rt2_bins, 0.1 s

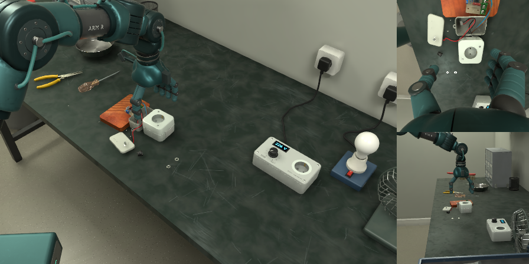R 384 529 135, 0 1 -100, 63 78 0, 103, tips 0 -61 144, 35 59 147, 12 59 147, -12 60 147, -35 59 147. Camera 457 -314 840, 5 71 -70, 100 -6 2

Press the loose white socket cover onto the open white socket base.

1 128 128 128 128 128 128 46 128 128 128 128 128 128 128 128 128 128 128 128 128 128 128
